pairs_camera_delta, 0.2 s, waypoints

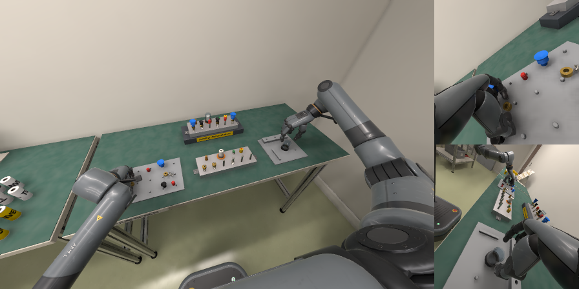R 339 -31 685, -4 72 70, -100 0 -5, 33, tips 17 13 124, 27 80 125, 6 44 75, -13 40 66. L -346 162 583, -1 68 73, 45 66 -61, 15, tips 17 -24 107, 26 -67 109, 6 -44 75, -13 -40 66. Base. Head -14 45. Camera 534, 0 -71 -71

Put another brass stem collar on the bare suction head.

R: position x=+0 y=+0 z=+0 rotation rx=+0.1 ry=+0.3 rz=+0.3 grip=-1 thumb thumb_x=+0 thumb_y=+0 thumb_z=+0 index index_x=+0 index_y=+1 index_z=+0 middle middle_x=+0 middle_y=+0 middle_z=-1 ring ring_x=+0 ring_y=+0 ring_z=+0 | L: position x=+0 y=+1 z=+2 rotation rx=+0.1 ry=+0.0 rz=+0.0 grip=-4 thumb thumb_x=+0 thumb_y=-1 thumb_z=+0 index index_x=-1 index_y=+5 index_z=+0 middle middle_x=+0 middle_y=+0 middle_z=+0 ring ring_x=+0 ring_y=+0 ring_z=-1 | base forward=+0 left=+0 turn_left=+0.0
